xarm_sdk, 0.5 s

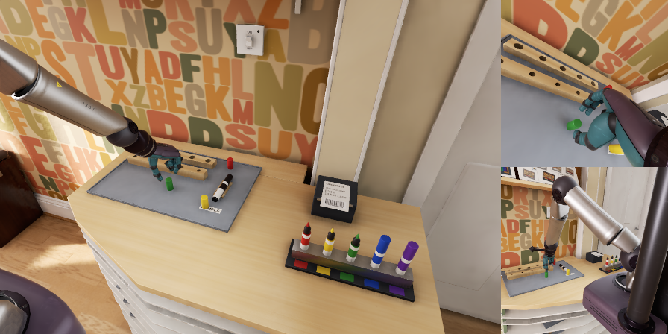R 634 91 71, 0 0 -100, 95 -30 0, 39, tips 15 20 124, 24 74 126, 6 74 125, -10 40 66, -22 39 59. Base. Camera 18 -400 643, 76 26 -59, 32 -95 0
arm.set_servo_cartesian([633.7, 90.9, 71.2, 179.9, 0.1, 72.7])
arm.set_gripper_position(346)
arm.move_thumb(15.4, 19.9, 124.4)
arm.move_index(23.8, 73.7, 125.7)
arm.move_middle(5.8, 74.3, 125.4)
arm.move_ring(-9.7, 39.9, 65.7)
arm.move_little(-21.6, 39.5, 59.1)
base.move(0.0, 0.0, 0.0)

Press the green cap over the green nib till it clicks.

arm.set_servo_cartesian([633.9, 88.5, 61.5, 179.9, 0.1, 72.7])
arm.set_gripper_position(348)
arm.move_thumb(15.3, 20.1, 124.4)
arm.move_index(23.8, 73.6, 125.8)
arm.move_middle(5.8, 74.3, 125.3)
arm.move_ring(-9.7, 39.8, 65.7)
arm.move_little(-21.4, 39.1, 58.2)
base.move(0.0, -0.2, 0.0)
